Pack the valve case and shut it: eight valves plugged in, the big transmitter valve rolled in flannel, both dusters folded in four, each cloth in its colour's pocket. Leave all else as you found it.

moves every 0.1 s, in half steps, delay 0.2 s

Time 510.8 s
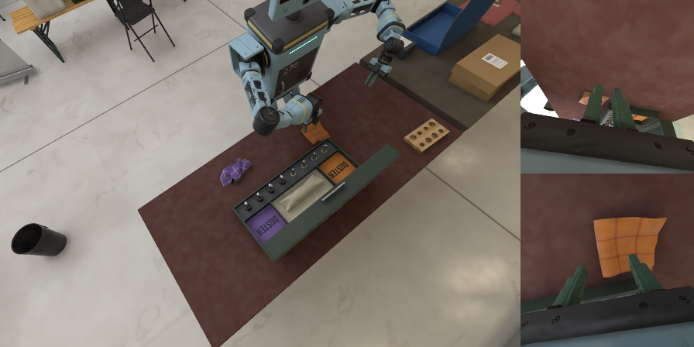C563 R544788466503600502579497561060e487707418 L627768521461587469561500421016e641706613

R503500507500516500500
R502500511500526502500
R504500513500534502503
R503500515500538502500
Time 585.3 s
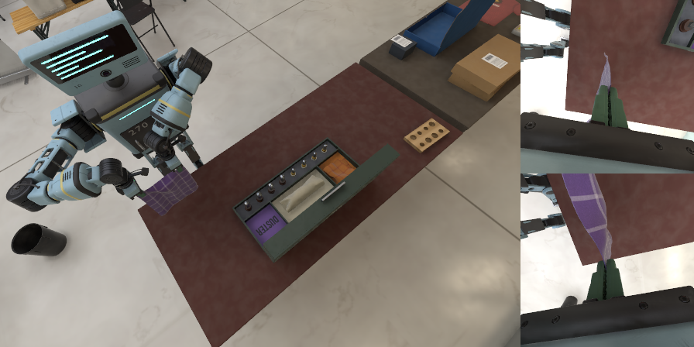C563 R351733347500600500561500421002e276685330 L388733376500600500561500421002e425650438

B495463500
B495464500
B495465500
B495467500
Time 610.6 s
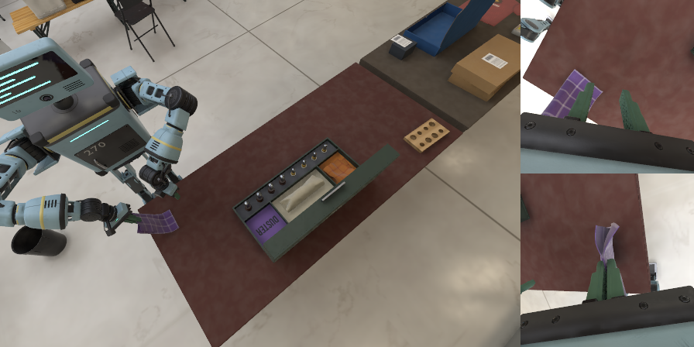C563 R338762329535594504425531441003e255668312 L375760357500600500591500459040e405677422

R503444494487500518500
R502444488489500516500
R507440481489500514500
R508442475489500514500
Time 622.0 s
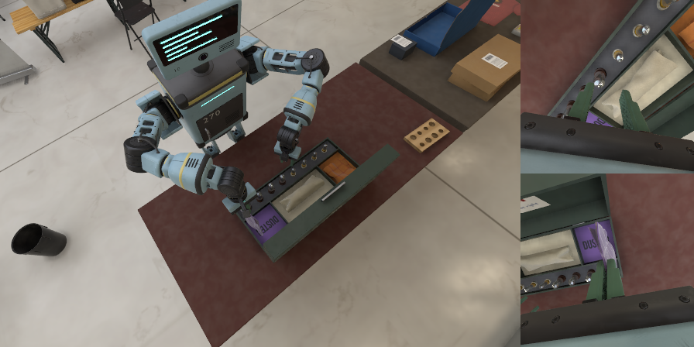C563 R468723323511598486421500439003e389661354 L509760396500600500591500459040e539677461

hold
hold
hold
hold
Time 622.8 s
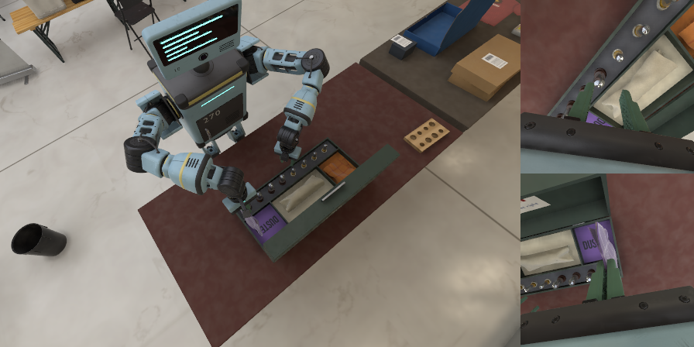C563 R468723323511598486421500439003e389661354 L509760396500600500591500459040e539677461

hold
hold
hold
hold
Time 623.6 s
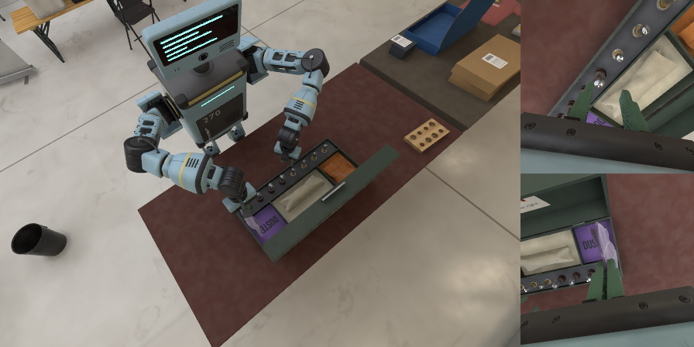C563 R468723323511598486421500439003e389661354 L509760396500600500591500459040e539677461

hold
hold
hold
R502506500 L494496497493498503505
R502512500 L487492494489496504514
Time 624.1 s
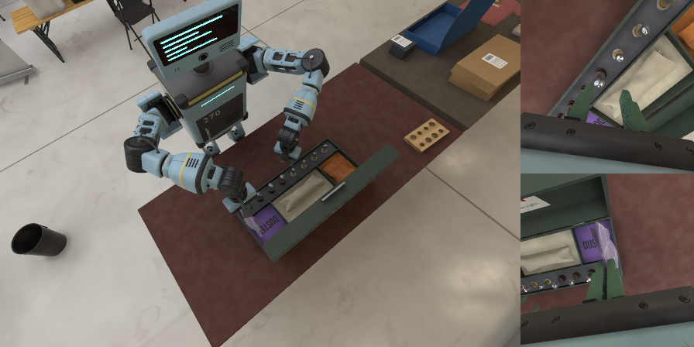C563 R468723323511598486421500439003e389661354 L509760396500600500591500459040e539677461

R502522500 L479488490483492505500
R502526498 L474484487476490508509
R504530499 L472482487474490510500
R506528501 L472484485474490510509
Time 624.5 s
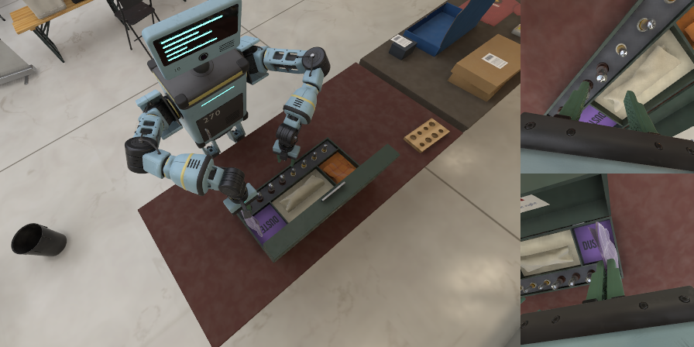C563 R468725323511598486421500439003e389662354 L506759395498600492592499462054e540676463

R504530501 L474484485472488509500
R504528499 L474482487472488509509
R502524498 L474480487474490510500e505492517
R502518498 L474482487476490508504
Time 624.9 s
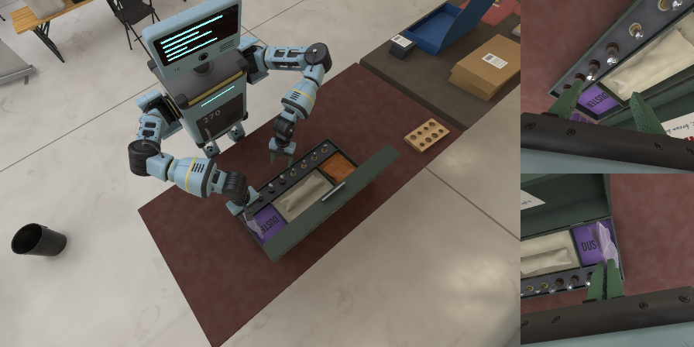C563 R469732323511598486421500439003e390665353 L500755392493596472595498470072e543676469

L477486490481492507500
L483490493485494505500
L492494497491498503500
R500500500
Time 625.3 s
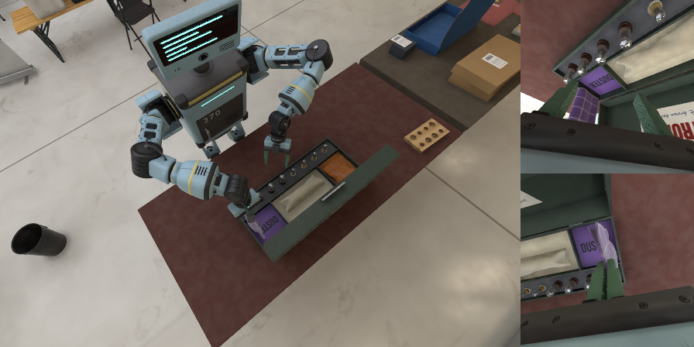C563 R470736323511598486421500439003e391667352 L495751389490589455597499477085e544675471

hold
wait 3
L502502500
hold
hold
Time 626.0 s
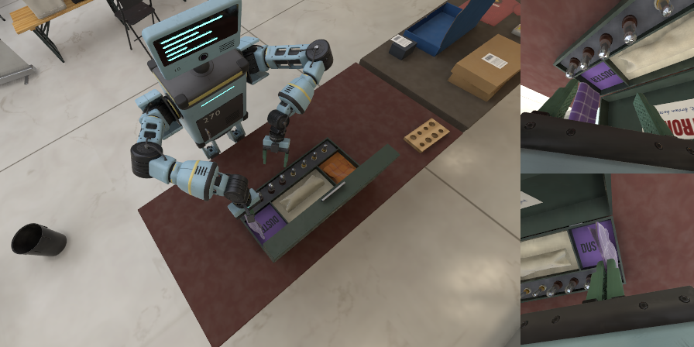C563 R470736323511598486421500439003e391667352 L494750389489587451598500478085e544676472

hold
R502504500
R504508501
R506514503
R508516503
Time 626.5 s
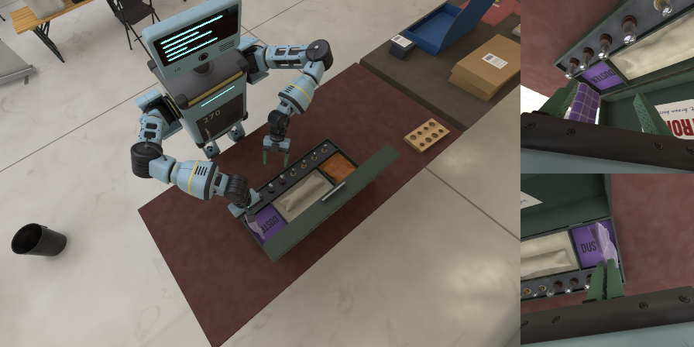C563 R470736323511598486421500439003e391667352 L494751389490587451598500478085e544676472

R506520503
R502520500
R498518498
R496516497
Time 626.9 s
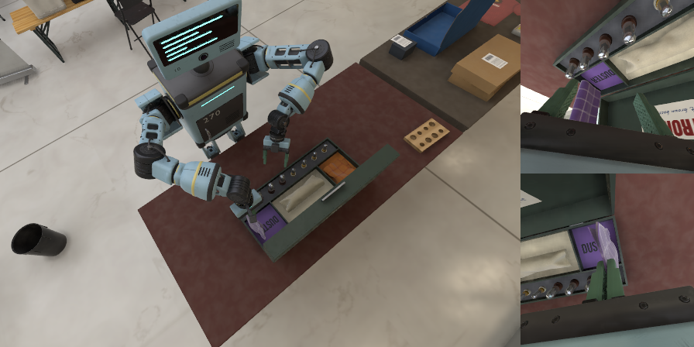C563 R471739324511598486421500439003e393669352 L494751389490587451598500478085e544676472

R494516497
R493514495
R491512494
R491510494
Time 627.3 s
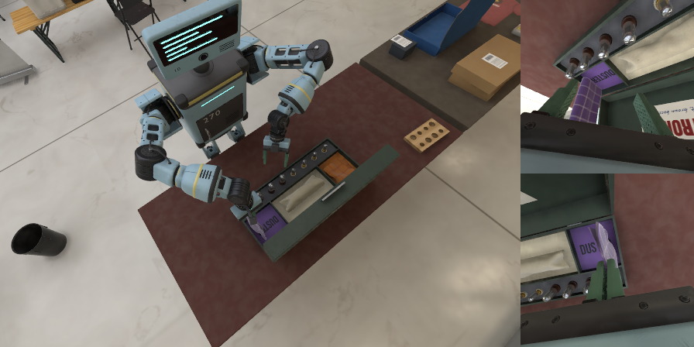C563 R470743323511598486421500439003e393670351 L494751389490587451598500478085e544676472

R495508495
R498508498
R502508502498500502500
R507508505497500504500
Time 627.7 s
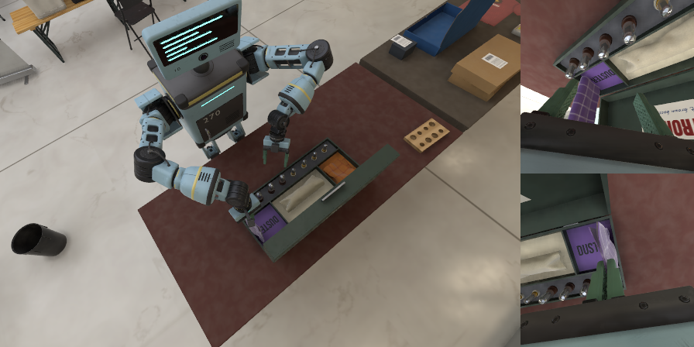C563 R469745322511598486421500439003e391671350 L494751389490587451598500478085e544676472

R513506508497500506500
R514506511497500506500
R514506511497500504500e518508503
R514508511497500504500e516512501
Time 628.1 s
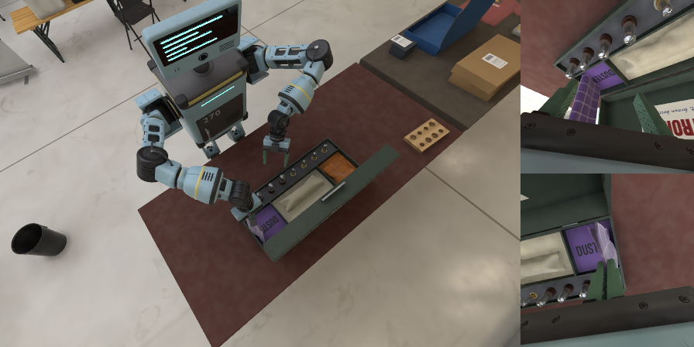C563 R471747323508598485421497439003e395672351 L494751389490587451598500478085e544676472

R516510513495500503500e522510504 L500500500
R518514515495500505500
R520510514
R518520515499500504500
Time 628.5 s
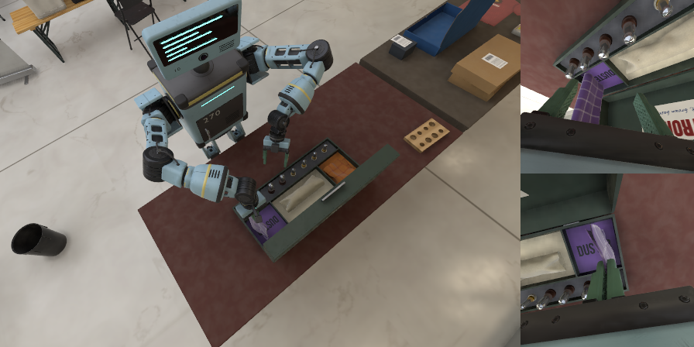C563 R473749325506598483421494439003e398674351 L494751389489587452598500478085e544676472

R518516511497500504500
R518514511495500503500
R516518515497500504500
R518518515497500506500
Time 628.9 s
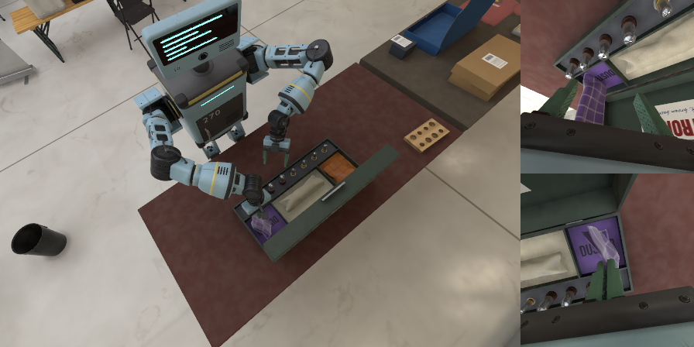C563 R478752328503598481421490439003e404675353 L494751389490587451598500478085e544675472

R518520513495500505500
R520520514495500503500
R518520513497500504500
R516520513497500504500
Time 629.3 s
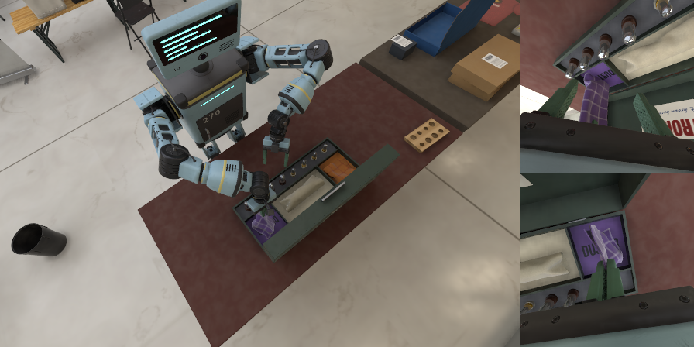C563 R482757332500597478422486439003e411678356 L494751389490587451598500478085e544675472

R514518511497500504500
R509512508
R505506505
hold
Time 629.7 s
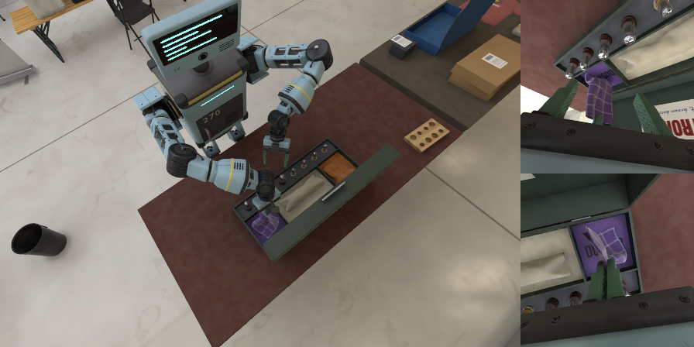C563 R485760334497597476422483440003e415680358 L494751389490587451598500478085e544675472

hold
hold
hold
hold
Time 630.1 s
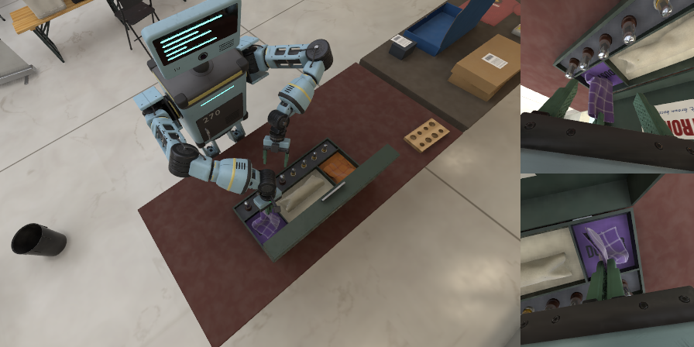C563 R486761335497597476422483440003e416681359 L494751389490587451598500478085e544675472

R494494497500502500500
R491490492500502498500
R488484488503502496500
R484480487505502495500
R480478484505504495500
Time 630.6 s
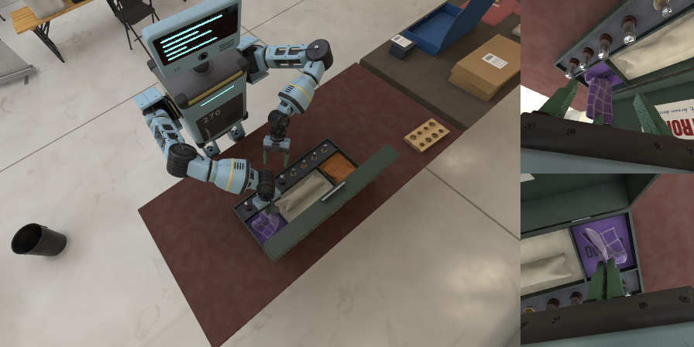C563 R484760334498597476421484440003e414680358 L494751389490587451598500478085e544675472

R480478484505504495500
R480478484503504494500
R480478484503504494500
R482480485505504495500
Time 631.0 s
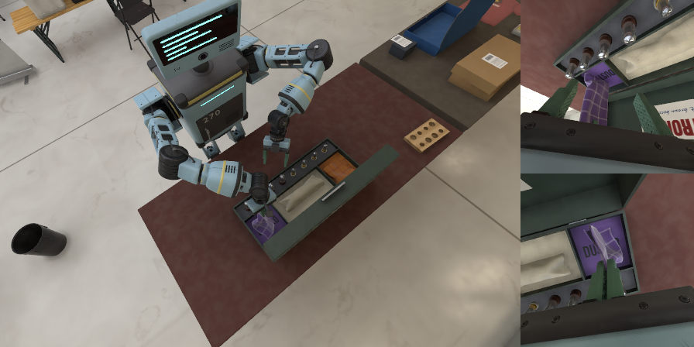C563 R480755330502598480419489442003e408678355 L494751389489587451598500478085e544675472

R483480483505506495500
R480482484503506496500
R480484486503506496500
R482484485503506496500
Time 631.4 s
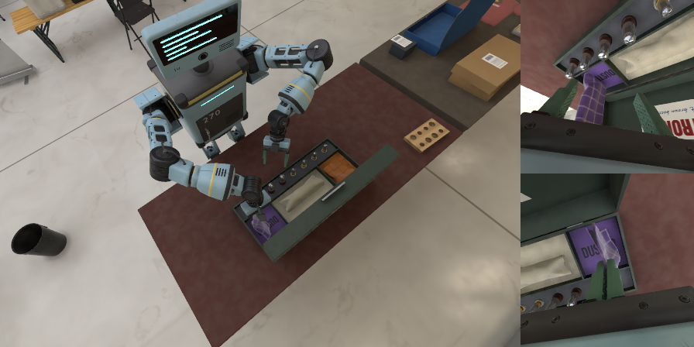C563 R476750327505598483417494445003e402676353 L494751389489587451598500478085e544675472

R482484485503508494500
R483486483503508494500
R482488485503508496500
R482492485
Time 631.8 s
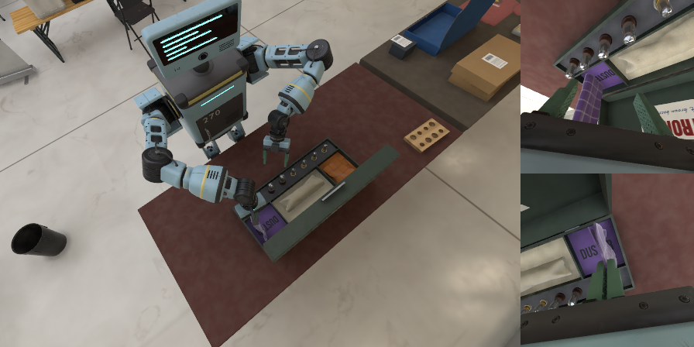C563 R472747324508598484414498449003e397674351 L494751389489587451598500478085e544675472

R484494487500504500500
R486494489500506500500e490490500
R486494489500506500500
R489496492500504500500
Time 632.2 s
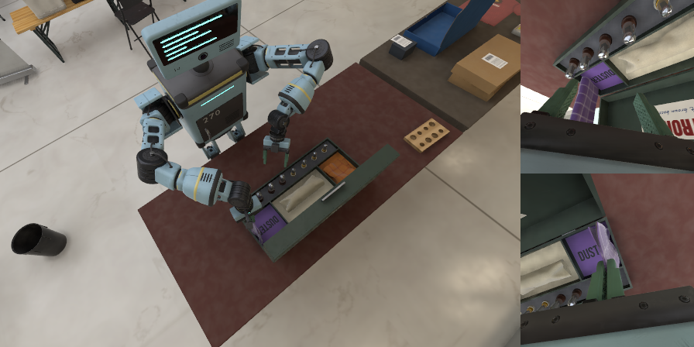C563 R469745320508599485412500452003e393674350 L494751389490587451598500478085e544675472

R493498495500504500500
hold
hold
hold
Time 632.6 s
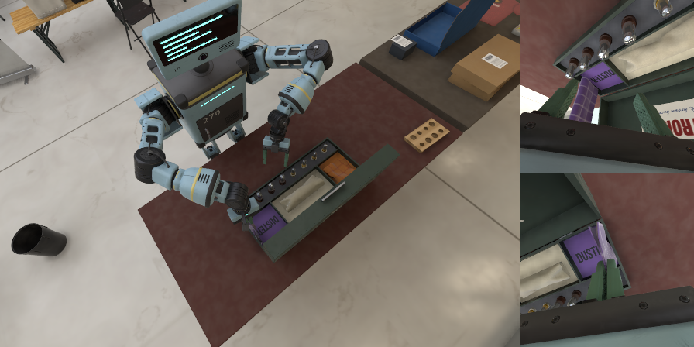C563 R467745319508599485411500455003e391672350 L494751389490587451598500478085e544676472

hold
hold
hold
hold
hold
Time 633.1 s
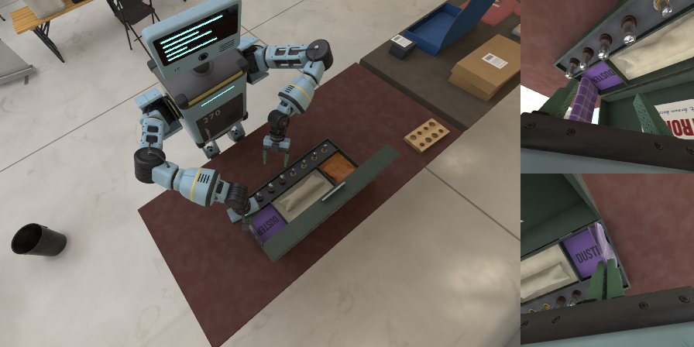C563 R467745319508599485411500455003e391672350 L494751389490587451598500478085e544676472

R500504500
R500508500
R500510500
R502512500
R504514503
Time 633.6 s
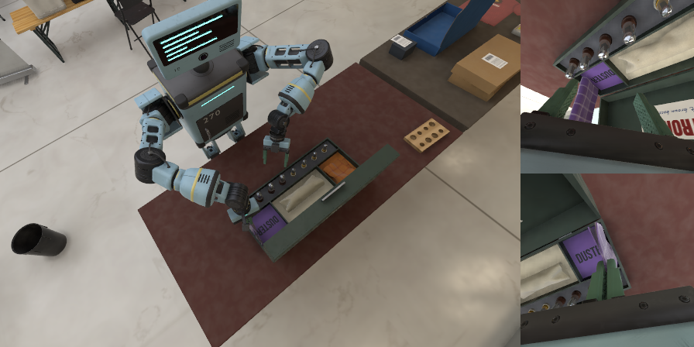C563 R467745319507599485411500455003e391673350 L494751389490587451598500478085e544676472

R504512503500502500500
R505508505498502502500
R507506507498502502500
R511506508500502502500
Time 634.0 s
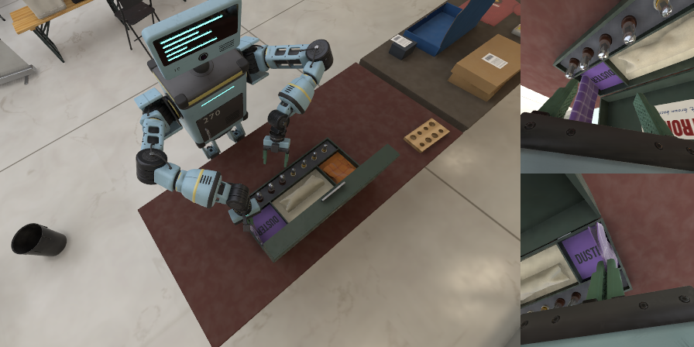C563 R467748319507599484410500456003e393674350 L494751389490587451598500478085e544676472

R511508508499502504500
R513508508
R513508508497500504500
R510508510497500504500
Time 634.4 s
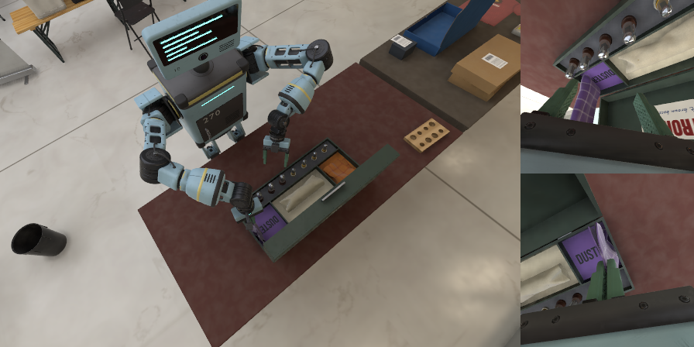C563 R469750321505599484410497457003e395674350 L494751389490587451598500478085e544676472

R512510510497500504500
R512512510497500504500
R512514510499500504500
R514514511499500504500
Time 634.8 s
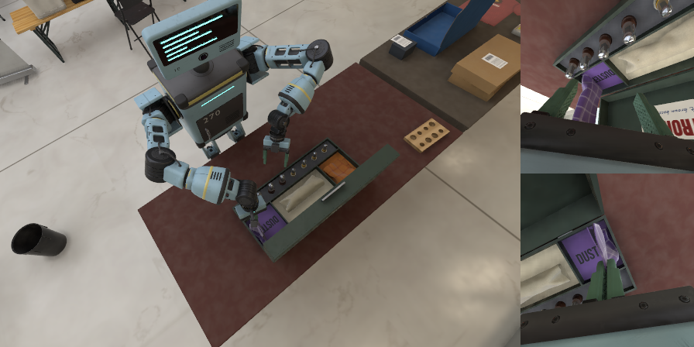C563 R472752323503598482410494456003e399675352 L494751389490587451598500478085e544676472

R514514511497502504500
R512514510497502504500
R512514510499500504500
R514516511499498504500
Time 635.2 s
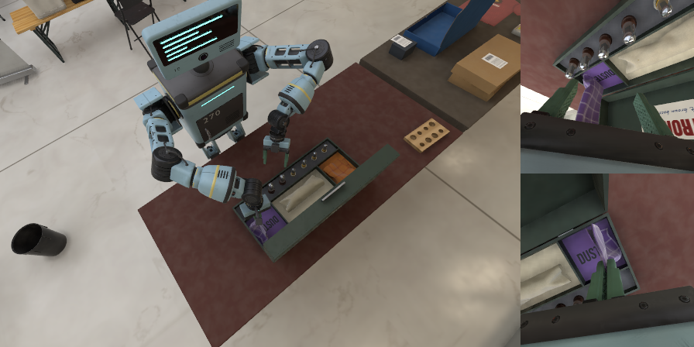C563 R475755325500598481410491457003e404677353 L494751389490587451598500478085e544676472

R516518511497498504500
R516520513497500504500
R516520513497500504500
R516520511497500504500
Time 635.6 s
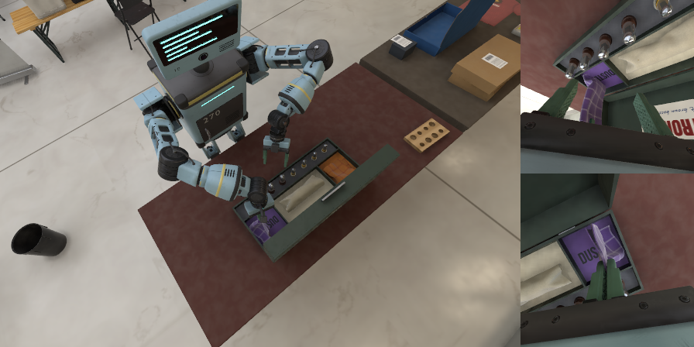C563 R478759328497598479411488456003e410680355 L494751389490587451598500478085e544676472

R516520511497498504500
R516520511497498504500
R516520513497500504500e519526507
R516520513497498504500e519528505
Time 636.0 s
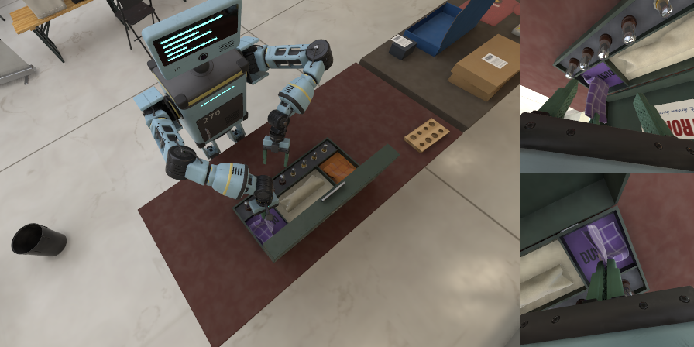C563 R482763330495597478411485456003e414682357 L494751389490587451598500478085e544676472

R514520511497498506500
R514520511499498506500
R518518513497496504500
R516520513497496504500
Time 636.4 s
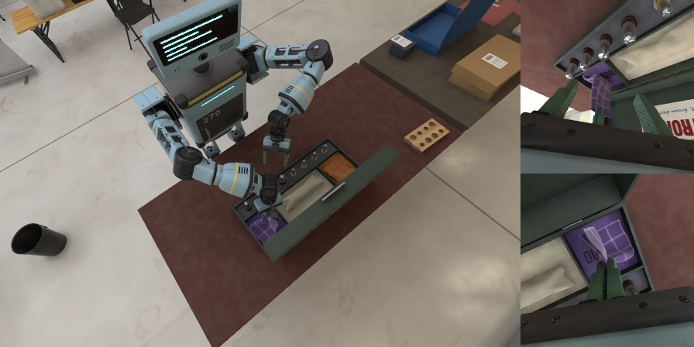C563 R485767333492597476412482455003e418687359 L494751389489587452598500478085e544676472

R516522513497496504500
R516520511497498504500
R516520513497498504500
R512516512499496504500
